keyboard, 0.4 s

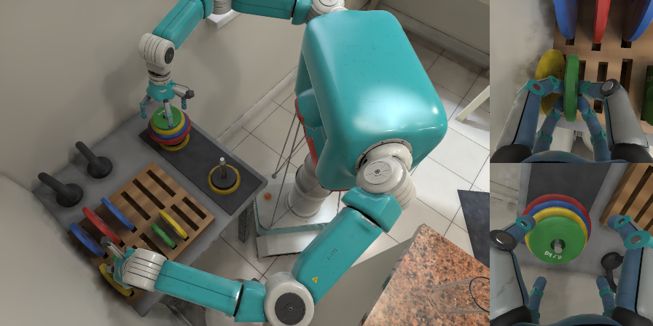R -233 742 575, -11 99 -11, -90 -15 -40, 108, tips 0 -61 123, 61 0 123, 0 61 123, -61 0 123. L -295 816 126, -50 85 15, -6 -21 97, 18, tips 0 15 122, 16 0 122, 0 -16 122, -17 0 123. Base. Camera 1670, 2 88 47, 100 -2 0

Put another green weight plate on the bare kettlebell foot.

R> d12 r9 s33 k10 q1 j10 L> d1 r48 x15 middle 0 0 1
